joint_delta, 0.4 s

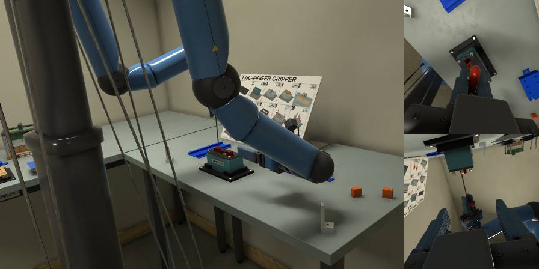R joints 31 0 53 79 -105 51, 355 -135 921, 22 98 0, -98 22 0, 80. L joints -22 5 103 0 -108 60, 432 70 991, 0 0 -100, 61 -79 0, 16. Torso joints 843. Base. Camera -410 -699 1238, 68 68 -27, 68 -72 -10

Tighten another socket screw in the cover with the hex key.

L500498501500505012493 B500500500
